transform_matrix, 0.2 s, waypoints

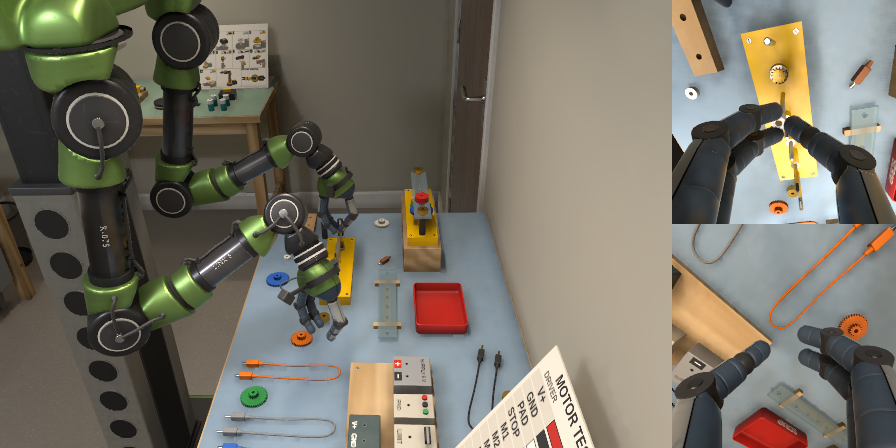R 373 -163 116, 0 -1 -100, -77 64 -1, 24, tips 0 -21 146, 12 20 146, -12 20 146. L 375 218 111, 0 0 -100, 96 -26 0, 0, tips 0 9 145, 12 -10 147, -12 -7 147. Base. Camera 499 -1005 851, -9 85 -51, 100 7 -5
right matrix: -0.641 -0.767 0.003 0.373 -0.767 0.641 -0.007 -0.163 0.003 -0.007 -1.000 0.116; gripper: 0.024; thumb: 0.000 -0.021 0.146; index: 0.012 0.020 0.146; middle: -0.012 0.020 0.146
left matrix: 0.264 0.965 -0.004 0.375 0.965 -0.264 0.003 0.218 0.002 -0.005 -1.000 0.111; gripper: 0.000; thumb: 0.000 0.009 0.145; index: 0.012 -0.010 0.147; middle: -0.012 -0.007 0.147
base: 0.000 0.000 0.000

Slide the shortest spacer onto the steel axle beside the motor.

right thumb: 0.000 -0.021 0.145; index: 0.012 0.021 0.146
left matrix: 0.263 0.965 -0.003 0.375 0.965 -0.263 0.002 0.218 0.001 -0.004 -1.000 0.108; thumb: 0.000 0.005 0.144; index: 0.012 -0.004 0.144; middle: -0.012 -0.006 0.146
